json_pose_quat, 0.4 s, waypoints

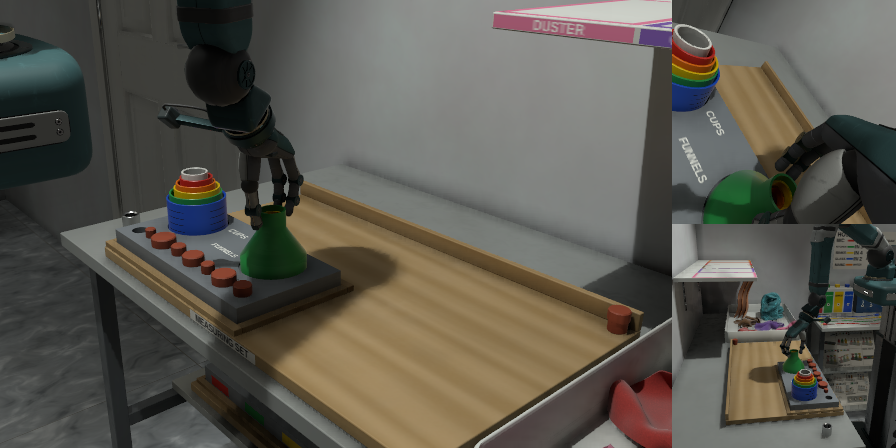R 475 179 128, 0 0 -100, 93 37 0, 46, tips 15 16 125, 21 77 126, 4 77 125. Base. Camera -62 -587 477, 61 71 -37, 76 -65 1
{"arm": {"position": [0.475, 0.179, 0.128], "rotation": [0.002, 0.561, 0.828, -0.001], "gripper": 0.046, "thumb": [0.015, 0.016, 0.125], "index": [0.021, 0.077, 0.126], "middle": [0.004, 0.077, 0.125]}, "base": [0.000, 0.000, 0.000]}

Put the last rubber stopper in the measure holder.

{"arm": {"position": [0.474, 0.179, 0.158], "rotation": [0.003, 0.561, 0.828, -0.001], "middle": [0.004, 0.078, 0.125]}}
